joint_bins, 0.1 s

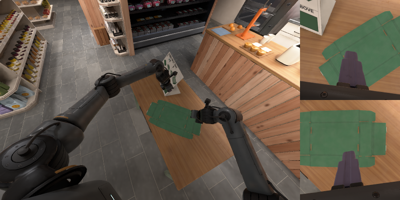R joints 64 11 -64 69 -70 -39 -81, 626 6 304, 37 20 -91, 47 -88 0, 0. L joints 67 34 -63 61 -65 -20 -101, 693 260 303, 39 -17 -91, -41 -91 0, 0. Torso joints 620. Base. Camera 212 46 940, 40 36 -84, 66 -75 0

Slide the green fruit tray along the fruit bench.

128 128 128 128 128 128 128 1 129 128 127 128 128 128 128 3 121 128 128 128
